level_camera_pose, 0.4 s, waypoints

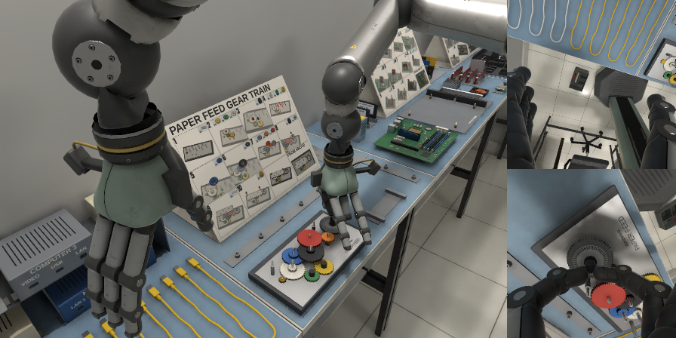R 154 557 635, 1 100 -3, 29 -3 -96, 5, tips 0 -13 129, 23 102 130, 0 10 131, -23 102 130. L -114 306 286, 0 100 0, 49 0 87, 126, tips 0 76 145, 23 -74 147, 0 -74 147, -23 -74 147. Base. Camera 1426, -3 55 84, 100 5 0
R538639409501600497529497404005t500500500i500500500m500500500r500500500 L471577321500600500549500587126t500500500i500500500m500500500r500500500 B500500500

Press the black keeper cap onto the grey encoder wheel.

R538640409501600497529497404000t500506500m500495500
